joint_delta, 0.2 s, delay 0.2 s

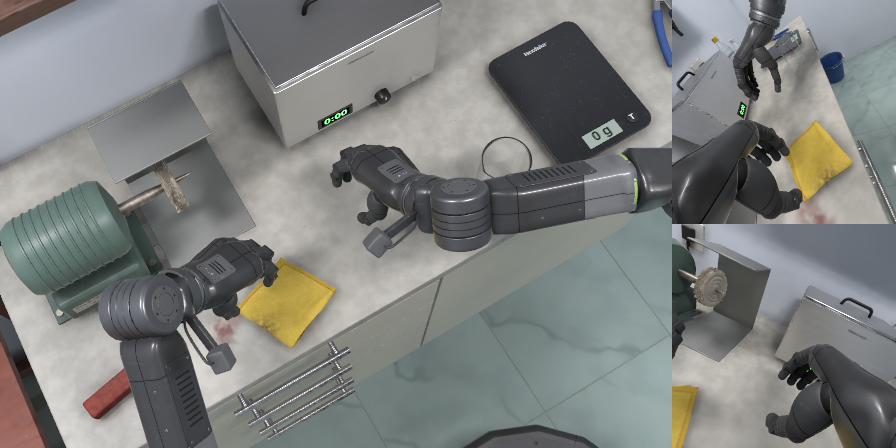R joints 98 13 -88 85 -133 66 -95, 615 72 85, 20 28 -94, 98 0 21, 46, tips 15 16 124, 21 77 126, 4 78 125, -12 78 122, -27 80 110. L joints 75 40 -38 70 92 -95 -47, 568 263 75, -2 -4 -100, -31 95 -3, 46, tips 15 -17 124, 21 -77 125, 4 -78 126, -13 -77 122, -28 -79 109. Torso joints 237. Camera 244 265 1103, 32 -14 -94, -50 -87 -4

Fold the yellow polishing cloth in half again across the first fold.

R500500500499501499499499t500500500i500500500m500500500r500500500l500500500 L521552562478570448476510t500505500i500494500m500496500r500494500l500494500
